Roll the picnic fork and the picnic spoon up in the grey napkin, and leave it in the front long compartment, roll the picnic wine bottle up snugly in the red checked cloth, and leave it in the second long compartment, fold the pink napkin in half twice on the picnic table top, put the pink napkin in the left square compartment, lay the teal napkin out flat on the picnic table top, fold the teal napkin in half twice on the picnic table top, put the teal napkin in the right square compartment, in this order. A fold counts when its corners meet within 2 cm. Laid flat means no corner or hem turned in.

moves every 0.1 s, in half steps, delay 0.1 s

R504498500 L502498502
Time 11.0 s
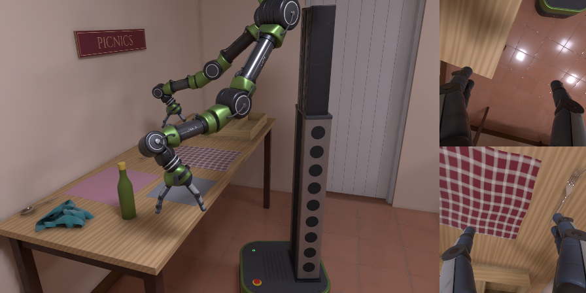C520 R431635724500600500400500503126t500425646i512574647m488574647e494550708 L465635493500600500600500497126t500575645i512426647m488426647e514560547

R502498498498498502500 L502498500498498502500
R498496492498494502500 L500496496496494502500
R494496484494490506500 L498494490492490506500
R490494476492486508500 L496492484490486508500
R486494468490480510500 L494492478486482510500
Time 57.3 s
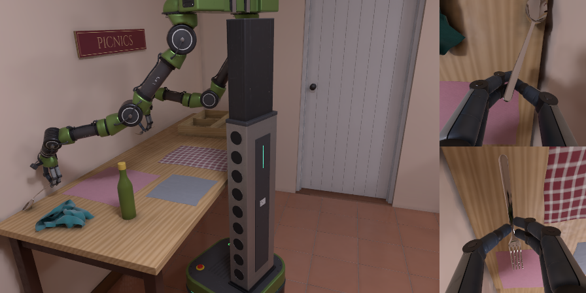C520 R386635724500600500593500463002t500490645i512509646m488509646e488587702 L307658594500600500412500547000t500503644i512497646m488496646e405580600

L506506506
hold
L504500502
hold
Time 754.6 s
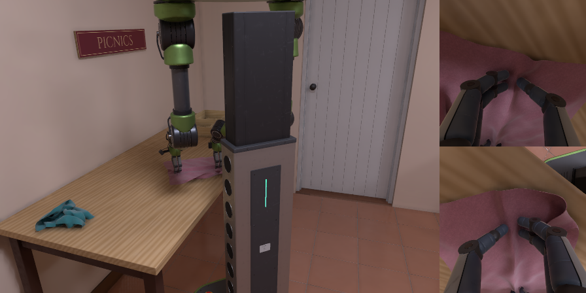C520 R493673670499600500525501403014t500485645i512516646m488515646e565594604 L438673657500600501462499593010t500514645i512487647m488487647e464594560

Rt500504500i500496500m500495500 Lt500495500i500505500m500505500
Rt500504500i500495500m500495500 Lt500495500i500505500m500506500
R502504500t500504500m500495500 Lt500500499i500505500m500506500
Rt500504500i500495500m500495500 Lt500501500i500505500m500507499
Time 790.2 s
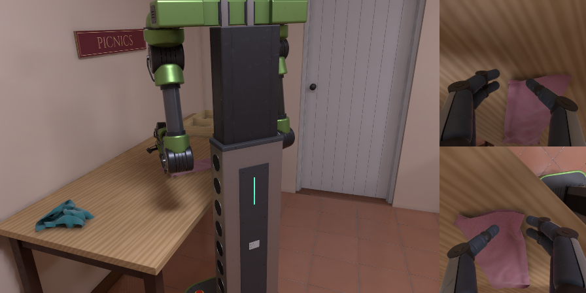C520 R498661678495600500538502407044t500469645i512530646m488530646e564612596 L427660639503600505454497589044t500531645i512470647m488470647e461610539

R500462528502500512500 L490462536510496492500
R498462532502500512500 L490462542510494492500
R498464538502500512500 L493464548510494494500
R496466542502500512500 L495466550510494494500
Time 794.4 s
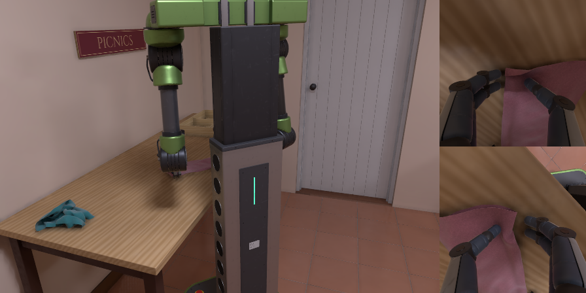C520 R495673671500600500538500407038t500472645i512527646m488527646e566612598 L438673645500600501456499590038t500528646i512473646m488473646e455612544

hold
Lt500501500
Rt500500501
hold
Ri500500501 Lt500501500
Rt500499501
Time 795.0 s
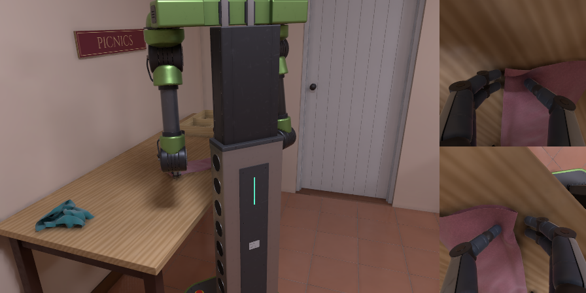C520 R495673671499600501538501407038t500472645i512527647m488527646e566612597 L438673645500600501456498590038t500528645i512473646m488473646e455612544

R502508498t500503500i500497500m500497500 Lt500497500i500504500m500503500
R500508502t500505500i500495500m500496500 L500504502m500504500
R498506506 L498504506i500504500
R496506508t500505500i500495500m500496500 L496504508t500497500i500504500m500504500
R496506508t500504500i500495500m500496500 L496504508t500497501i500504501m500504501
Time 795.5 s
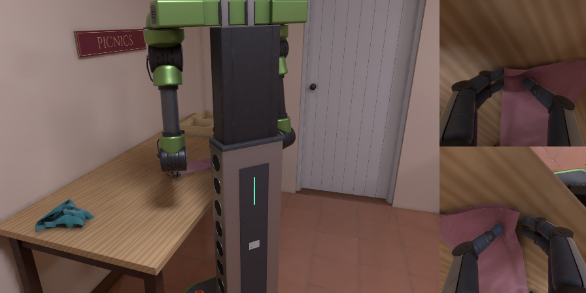C520 R494673672499600501538501407029t500477645i512523646m488523646e565612598 L437673646500600501456499590030t500524644i512477646m488477646e455612545

R496506506t500504500i500495500m500496500 L496504508t500497501i500504500m500504500
R498504506t500504500i500495500m500496500 L496504508t500498501i500505500m500504500
R498504504i500495500m500496500 L496506508t500497501i500505500m500505500
R498504506t500503500i500495500m500496500 L498506506t500497501i500505500m500505500
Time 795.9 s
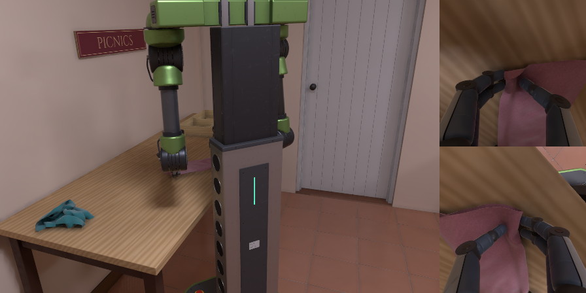C520 R494673674500600500538501407019t500482645i512518646m488519646e564613599 L436673648500600501455499590020t500518644i512482647m488481647e455612546

R498506504t500503501i500495500m500496500 L498504506t500497501i500505500m500505500
R498506506t500503501i500495500m500496500 L498504504t500497501i500505500m500505500
R498506504t500503501i500495500m500496500 L498506504t500497501i500506500m500505500
R498506504t500503501i500495500m500496500 L498506504t500497501m500505500
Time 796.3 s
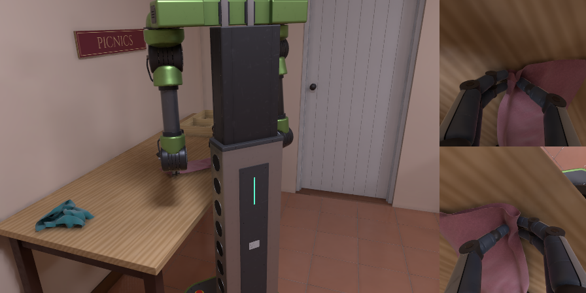C520 R493673675499600501538501407011t500486645i512513647m488516647e563613600 L436673649500600501455499590012t500514645i512484647m488486647e455612547

R498506502t500504501i500495500m500495500 L498506504t500496500i500507499m500505500
R498506502i500495500m500494500 Lt500495500i500508499m500506500
Rt500505500i500494500m500493499 Lt500501500m500506500
R500506500t500499500i500494500m500492499 L500504500t500501500i500508499m500506499
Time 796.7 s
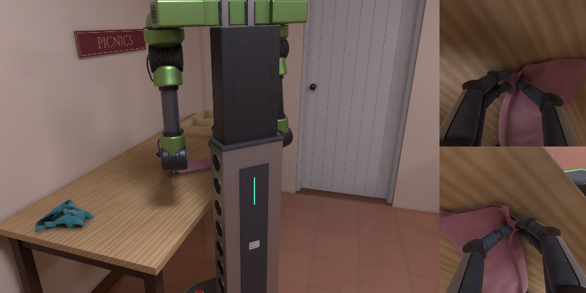C520 R493673675499600500538501407005t500490646i512508647m488515648e563613600 L436672649500600501455499590006t500512646i512487648m488491648e455612548

Rt500499500i500494500 Li500509499m500507499
Ri500493499m500497499 Li500508499m500507499
Rt500504499i500496498m500496498 Li500508499m500507499
Rt500509497i500493497m500492497 Li500508499
Rt500514494i500490494m500488495 Lt500496499i500506498m500504498
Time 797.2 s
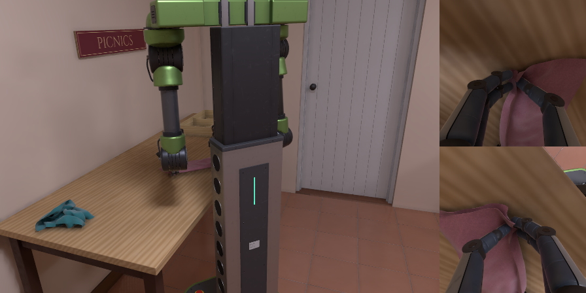C520 R493673675500600500538500407004t500488646i512506648m488513647e562613600 L436672649500600501455499590003t500514646i512493648m488496648e455612548

Rt500514494i500489495m500487495 Lt500490496i500509495m500508496
Lt500486494i500512493m500511494
Lt500486494i500512494
Ri500489495
hold
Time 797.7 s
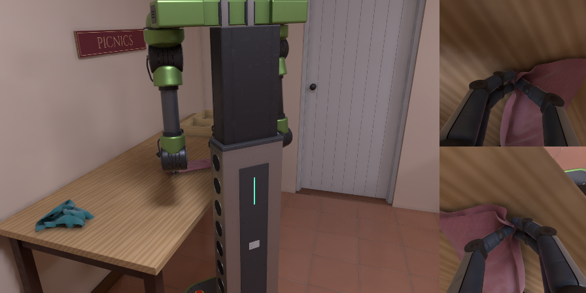C520 R493673675500600500538500407000t500493644i512505647m488507645e562613600 L436673649500600501456499590000t500512645i512496646m488498646e455612548

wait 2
R500498500 L498498500
R500492500 L498492500
R500484502 L498484502
R500474502 L498474504500502500500
R500464504 L498464506
R500456504 L498458506
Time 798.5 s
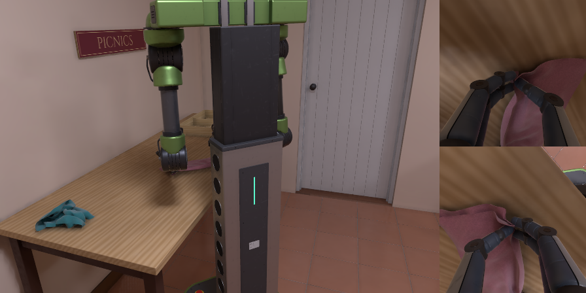C520 R493670676500600500538500407000t500493644i512505647m488506645e562613600 L435670650500600500456500590000t500511644i512497646m488498646e455613548

R500454506 L500452506
R500452506 L500452504498500500500
R502450506500500498500 L500450504
R504448508 L502450506
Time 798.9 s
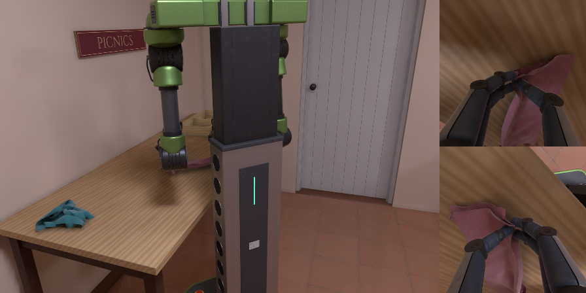C520 R493663677500600500538500407000t500493644i512505647m488506645e561613601 L435662651500600500456500590000t500511644i512497646m488498646e454613550

R504446508 L502448508
R506446510 L504446510
R506446510 L502446508
R506448510 L502446506
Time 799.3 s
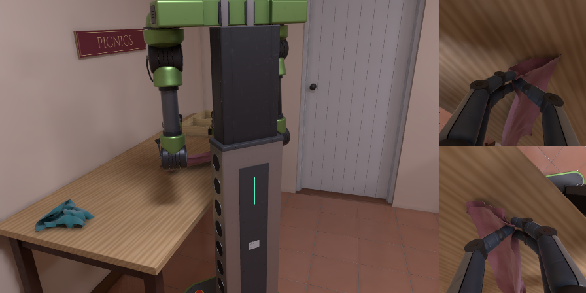C520 R493654679500600500538500407000t500493644i512505647m488506645e560613602 L436654653500600500456500590000t500510644i512497646m488498646e454613553

R506450508 L502448506
R504450506 L504448506
R504450504 L504450504
R502450504 L502450502
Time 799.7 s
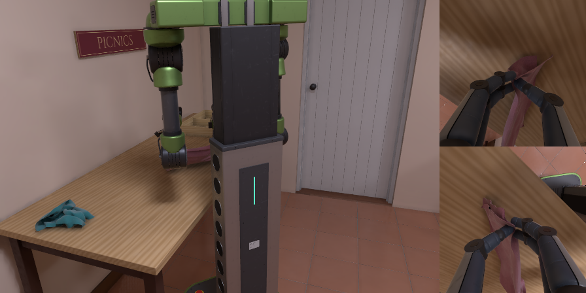C520 R494645680500600500538500407000t500493644i512505647m488506645e558614604 L436645654500600500456500590000t500510644i512497646m488498646e453613556

R504448498 L504450500
R508450494 L506450496
R512452488 L510450490
R514456486 L514452484
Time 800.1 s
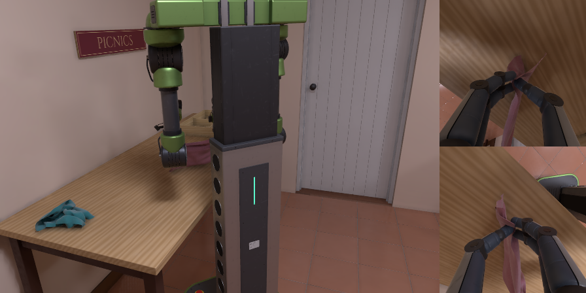C520 R495637680500600500538500407000t500493644i512505647m488506645e556614606 L436637654500600500456500590000t500510644i512497646m488498646e453614559

R514462484 L514458482
R512468482 L512466484
R510474484 L510474486
R508480488 L508482488
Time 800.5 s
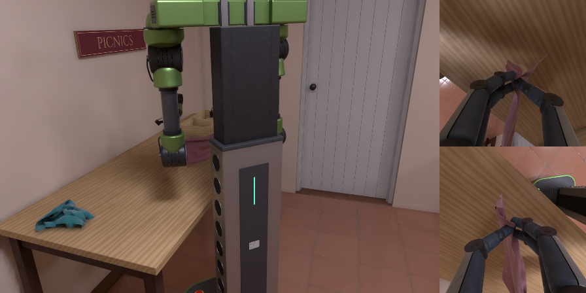C520 R497631678500600500538500407000t500493644i512505647m488506645e557614605 L439630652500600500456500590000t500510644i512497646m488498646e453614559

L506488492
hold
hold
hold
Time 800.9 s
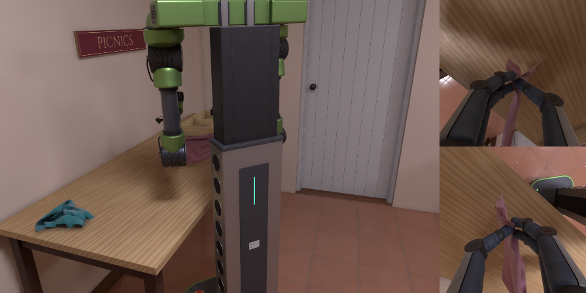C520 R497629677500600500538500407000t500493644i512505647m488506645e557614605 L439629651500600500456500590000t500510644i512497646m488498646e453614559

hold
hold
hold
hold
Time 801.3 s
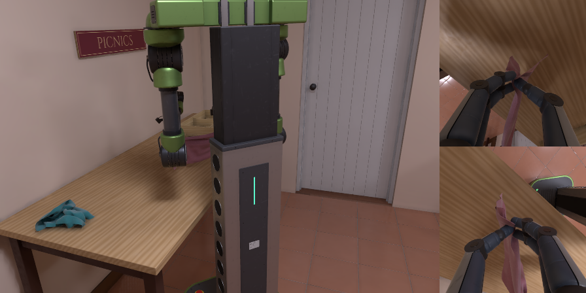C520 R497629677500600500538500407000t500493644i512505647m488506645e557614605 L439629651500600500456500590000t500510644i512497646m488498646e453614559

hold
hold
hold
hold
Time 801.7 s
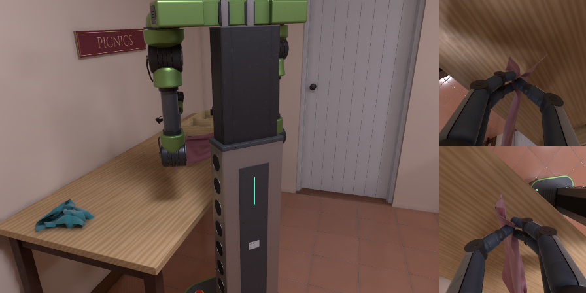C520 R497629677500600500538500407000t500493644i512505647m488506645e557614605 L439629651500600500456500590000t500510644i512497646m488498646e453614559

hold
hold
hold
hold
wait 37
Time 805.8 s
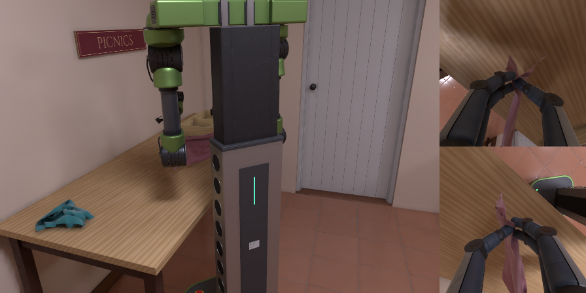C520 R497629677500600500538500407000t500493644i512505647m488506645e557614605 L439629651500600500456500590000t500510644i512497646m488498646e453614559

hold
hold
hold
hold
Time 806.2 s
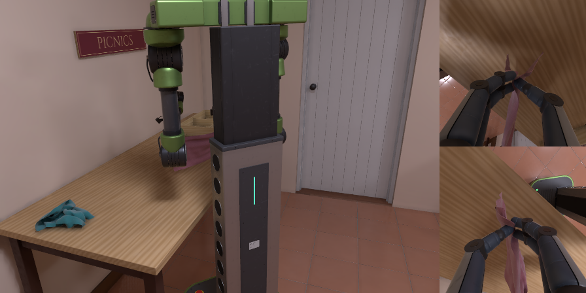C520 R497629677500600500538500407000t500493644i512505647m488506645e557614605 L439629651500600500456500590000t500510644i512497646m488498646e453614559

hold
L500498500
R498496508 L496496508
R494494518502500502500 L490494518502500500500
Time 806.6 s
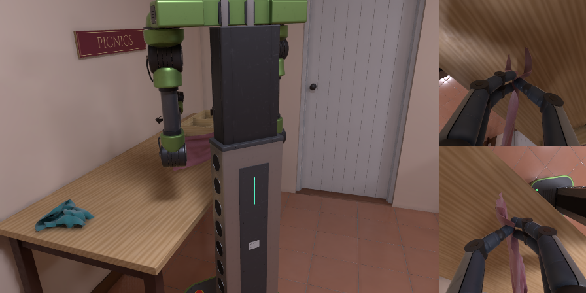C520 R497629677500600500538500407000t500493644i512505647m488506645e556614605 L439628651500600500456500590000t500510644i512497646m488498646e453614560

R486490536 L482492534504498502500
R479486550504502502500 L477490548
R471484562506502502500 L471488560506498502500
R467484568506504502500 L467488568506498502500
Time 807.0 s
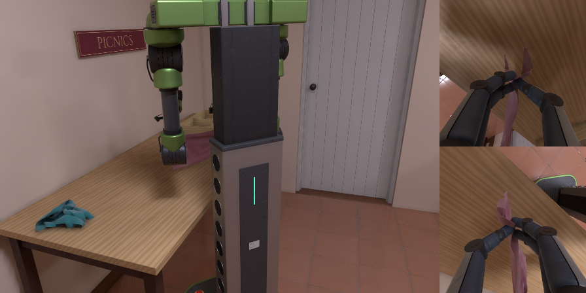C520 R494627685499600502537502407000t500493644i512505647m488506645e551614611 L436627658500600501456498590000t500510644i512497646m488498646e452614567

R467486572506504504500 L465490572506496504500
R469488574506504504500 L465490572508496504500
R469490574508502504500 L467492570
R469492572508502504500 L469494568508498504500
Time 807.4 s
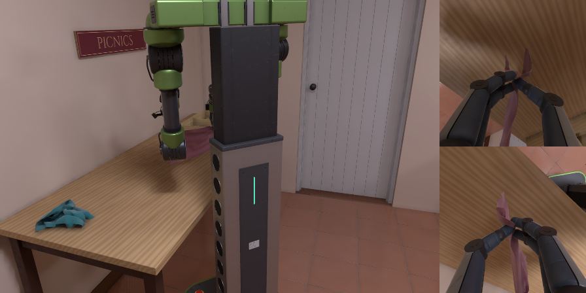C520 R488626697498600505535505407000t500493644i512505647m488506645e544613620 L430626671498600505454495589000t500510644i512497646m488498646e450613578

R467492574 L469496570
R465494576506502502500 L465498574506498502500
R463496580506500502500 L463500578506500502500
R463500580506500504500 L463500580506500502500
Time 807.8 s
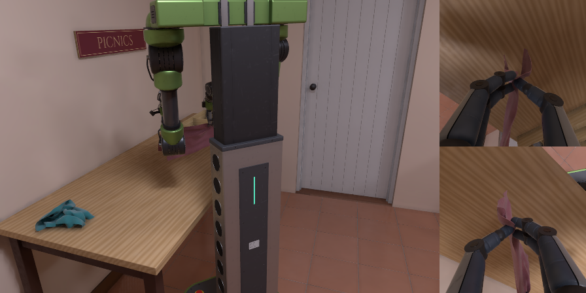C520 R483625710497600508534508406000t500493644i512505647m488506645e538610629 L424626684497600508453492588000t500510644i512497646m488498646e448610588

R467500574506500504500 L467500576506500504500
R471500566508500504500 L471500568508500504500
R477500550 L477500552
R484504534506500502500 L484502536508500502500
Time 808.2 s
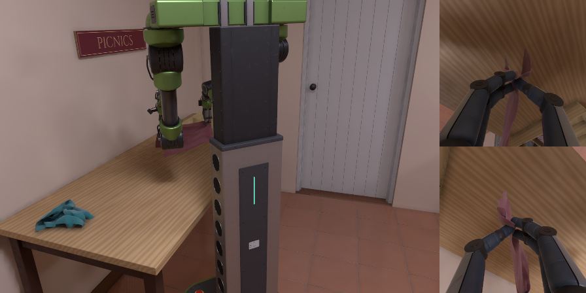C520 R477625722495599511534512407000t500493644i512505647m488506645e533607636 L419626696495599511454488588000t500510644i512497646m488498646e446607597

R492510514506500502500 L492508516506500502500
R502520496508500502500 L502518496506500504500
R510534476506500504500 L512534476506500504500
R518544462506500504500 L520544462508500504500
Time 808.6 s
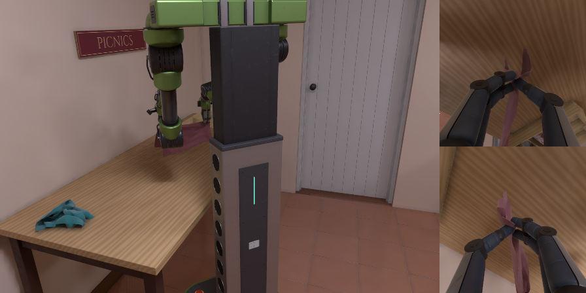C520 R477628724494599514534515407000t500493644i512505647m488506645e534608634 L418629697494599514454485587000t500510644i512497646m488498646e446608595

R523550450508500504500 L523552450508500504500
R527552440512500504500 L525552440510500504500
R533556430514500506500 L531554430512500506500
R535558422514500506500 L537554424514500506500
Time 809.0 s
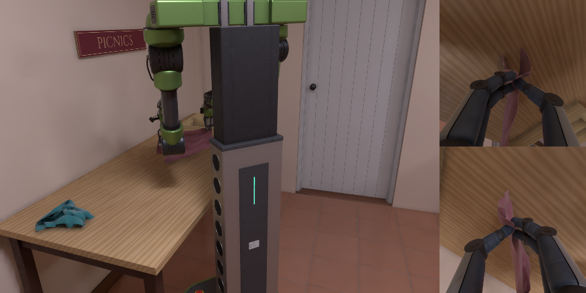C520 R481637715491598520534521408000t500493644i512505647m488506645e542612622 L422638688491598519454479586000t500510644i512497646m488498646e450612581

R537558422514500506500 L537556420514500506500
R533558424514500506500 L537556422514500506500
R533558426514500508500 L535558426514500506500
R531558426514500508500 L533558428514500506500
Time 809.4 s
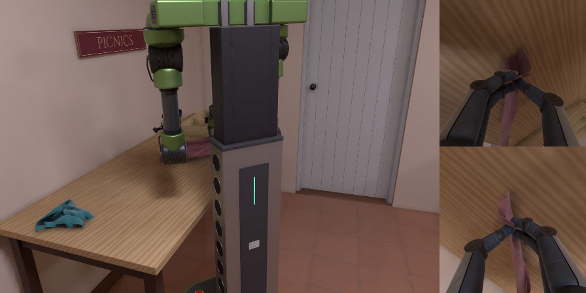C520 R486647702488595528532530410000t500493644i512505647m488506645e555614607 L428647676488595527455470584000t500510644i512497646m488498646e453614561

R533560428514500508500 L533558428514500506500
R533558430514498506500 L531556428514500506500
R533558432514498506500 L531556432514500506500
R529554436512500506500 L529556436514500506500
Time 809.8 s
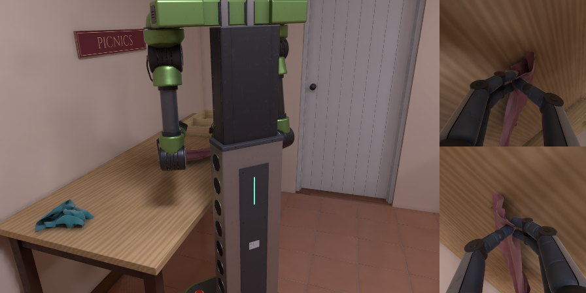C520 R491657691484592535532539413000t500493644i512505647m488506645e567612595 L433657664485592535456462581000t500510644i512497646m488498646e453612544

R525550442510500506500 L527552444512502506500
R521544448510500504500 L525548450510502506500
R519538456508500504500 L520540458508500504500
R518530464506500504500 L516534464508500502500
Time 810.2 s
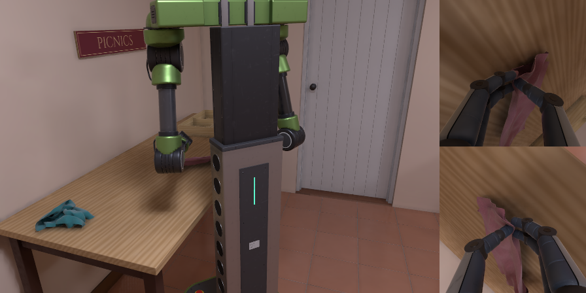C520 R495665682482590541530544416000t500493644i512505647m488506645e576609590 L437665656482590541458455579000t500510644i512497646m488498646e451609534

R514522472504500502500 L512524472506500502500
R510516480504500502500 L508516480
hold
L502504494
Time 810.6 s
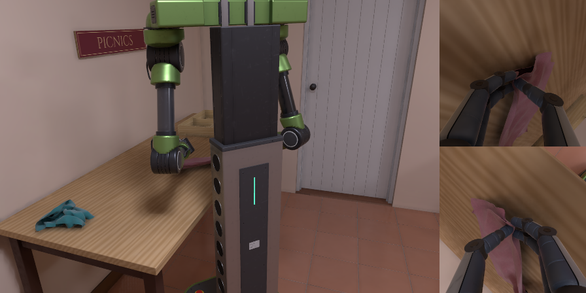C520 R497668678481588543530547417000t500493644i512505647m488506645e580608588 L439668652481588543458453578000t500510644i512497646m488498646e450608531

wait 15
Rt500507496i500493496m500497498 Lt500492497i500505497m500505497
Rt500497500i500504499m500506501 L500498500t500501499i500494499m500494499
Rt500487501i500513500m500513501 Lt500510501i500484501m500483501
Rt500485502i500516501m500514502 Lt500513502i500482501m500482501
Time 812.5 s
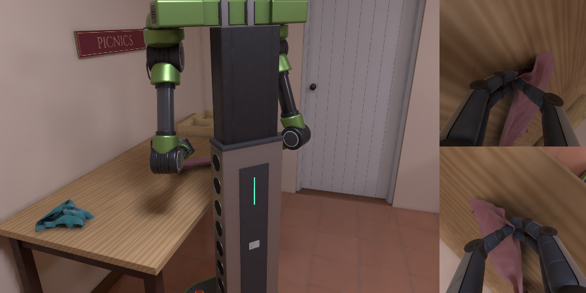C520 R497668678481588543529547417000t500492644i512507646m488508645e580608588 L439668652481588543458453578000t500510644i512495645m488496645e450608531

Rt500487502i500514501m500511501 Lm500485501
Ri500507500 Lt500505501i500493500
Rt500498500 Lm500497500
hold
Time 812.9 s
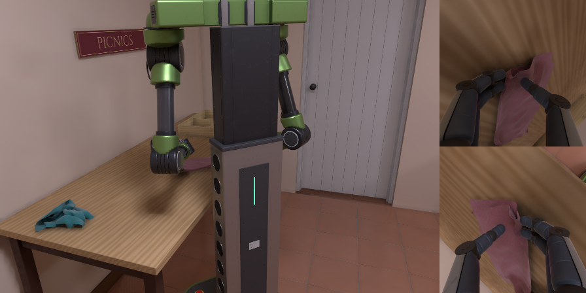C520 R497668678481588543529547417027t500478646i512521646m488521647e580608588 L439668652481588543458453578026t500522646i512479647m488479647e450608531

R502500498 L502498498
R502498496 L502498496
R504498494 L504498494
R504496490 L504498492
R506496488 L506498488
R506496486 L506496484
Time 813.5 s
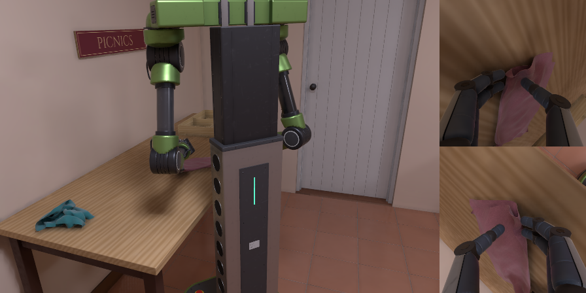C520 R498668677481588543529547417027t500478645i512521646m488521647e581607588 L439668651481588543458453578026t500522646i512479647m488479647e449607530

R510494482 L508492478
R512490478 L510488474
R512484472 L514484472
R512478470 L516480472
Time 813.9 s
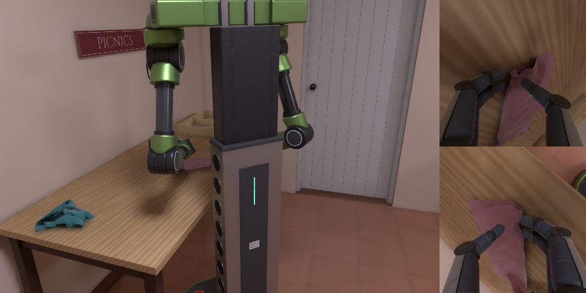C520 R499666674481588543529547417027t500478645i512521646m488521647e584606587 L441667647481588543458453578026t500522646i512479647m488479647e447606526

R510476476498500498500 L512476478498500500500
R506474488494500496500 L506474488494498498500
R504474500488500494500 L498474498488498494500
R500472508486500494500 L496472508486498492500
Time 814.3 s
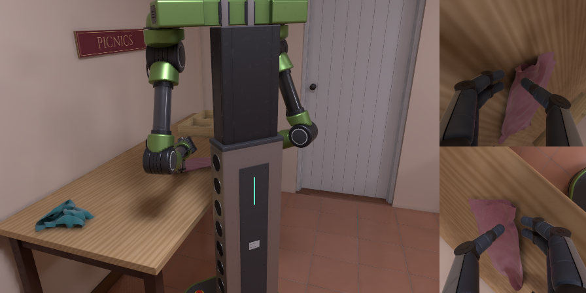C520 R500662671482589541530545416027t500478645i512521646m488521647e587605587 L442663644481589541457455578026t500522646i512479647m488479647e446605524

R496472514484500492500 L492472512484498492500
R494472518484498492500 L490470518484498492500
R490470524484498492500 L488470522484498492500
R488470528484498492500 L484468528484498492500
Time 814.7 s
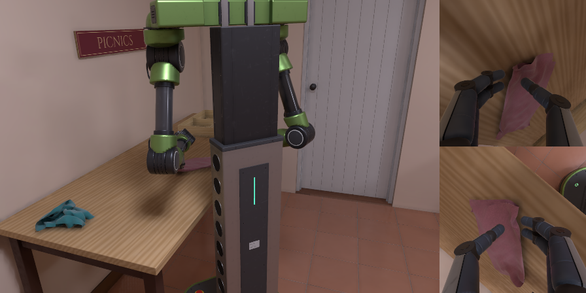C520 R500658673485593533532536412027t500478645i512521646m488521647e581607587 L441658646485593533454464581026t500522646i512479647m488479647e450607529

R484468536484500492500 L480468532484498492500
R482468542484500492500 L478466538484500492500
R481466550484500492500 L475468544484498492500
R479466558484500492500 L473468552484498492500
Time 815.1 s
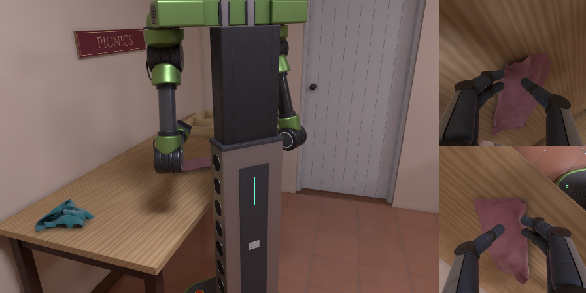C520 R498653679490596524533526409027t500478645i512521646m488521647e571611592 L438653651489596524452474584026t500522646i512479647m488479647e453611539

R479468560486500494500 L469468556486498492500
R479470558486500494500 L469468556488498494500
R481476550490500496500 L471472548490500496500
R484480540492500496500 L478478538492500496500
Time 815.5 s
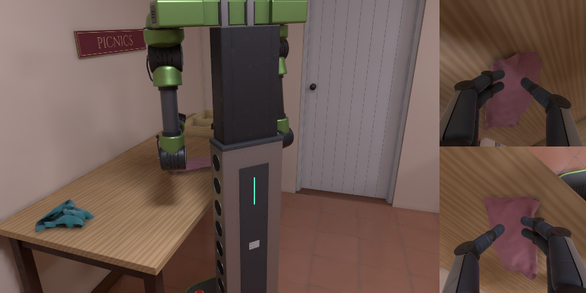C520 R494648689493599516534517408027t500478645i512521646m488521647e560613602 L433648661493598516450483585026t500522646i512479647m488479647e454613554

R490486524 L486486524
R496490512
L498496502
hold
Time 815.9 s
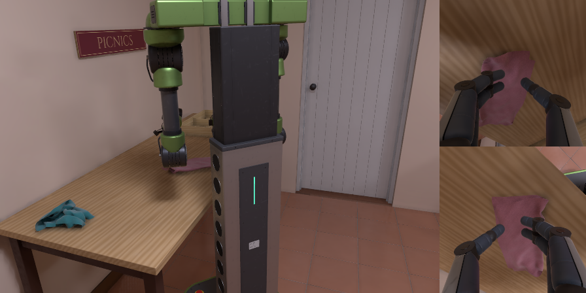C520 R492646693494599513535514407027t500478645i512521646m488521647e556614605 L431646665494599513450486586026t500522646i512479647m488479647e453614559

hold
hold
hold
R498500502498500498500 L502498506498500500500
R496502506494498498500 L502498514494500498500
